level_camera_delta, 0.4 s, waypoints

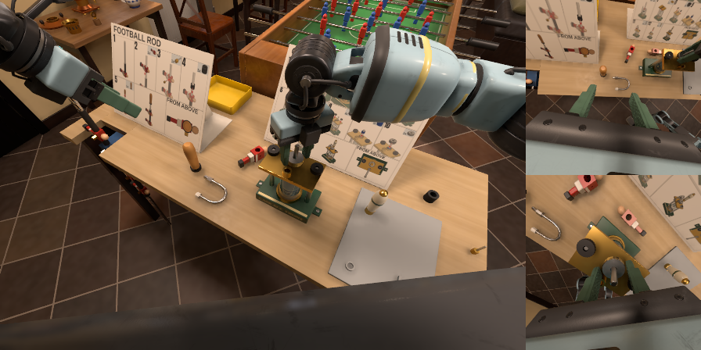R 74 399 343, 0 100 0, 92 0 39, 44. L -250 257 346, 32 87 39, 77 0 -63, 60. Base. Camera 581, 0 81 59, 100 0 0

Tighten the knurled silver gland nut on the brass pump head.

R500500499500500500484 L500500500 B500500500
